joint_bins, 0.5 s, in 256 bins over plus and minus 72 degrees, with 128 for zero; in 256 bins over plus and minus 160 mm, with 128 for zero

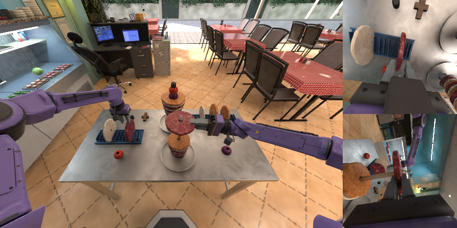R joints 115 66 47 115 41 -49 -22, 468 -96 324, 13 99 0, 0 0 100, 15. L joints 122 34 36 81 -38 -72 47, 602 282 195, 8 0 -100, 1 -100 0, 29. Torso joints 779. Base. Head 0 45. Camera 132 0 718, 71 0 -70, 0 -100 0

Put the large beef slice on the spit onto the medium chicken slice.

105 120 130 117 137 120 109 24 128 128 128 128 128 128 128 77 128 128 128 128 128 128
